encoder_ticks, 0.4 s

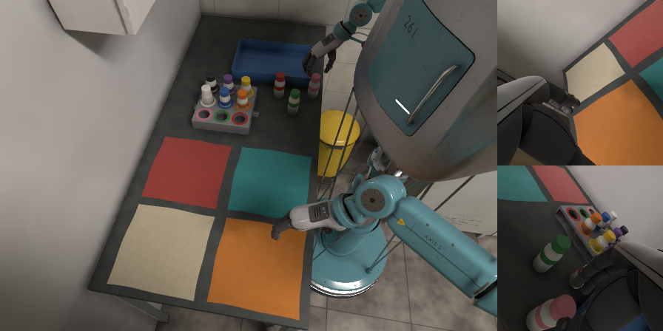R joints -64 22 19 109 60 -16 -33, 82 -409 124, -1 0 -100, 100 -2 -1, 44, tips 15 17 124, 21 76 125, 4 77 126. L joints 15 47 -61 122 2 -65 61, 334 171 203, 1 0 -100, -98 19 0, 96, tips 15 12 123, 21 -106 124, 4 -106 125. Torso joints 554. Base. Camera 506 400 885, -11 -53 -84, -98 21 0
1317,2301,2266,3288,2730,1865,1674,44,15,17,124,21,76,125,4,77,126,2222,2580,1357,3432,2075,1307,2740,96,15,12,123,21,-106,124,4,-106,125,554,0,0,2048

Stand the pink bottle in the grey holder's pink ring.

1331,2319,2242,3257,2748,1892,1664,44,15,18,124,21,76,125,4,77,126,2222,2579,1357,3432,2075,1306,2740,96,15,12,123,21,-106,124,4,-106,125,554,0,0,2048
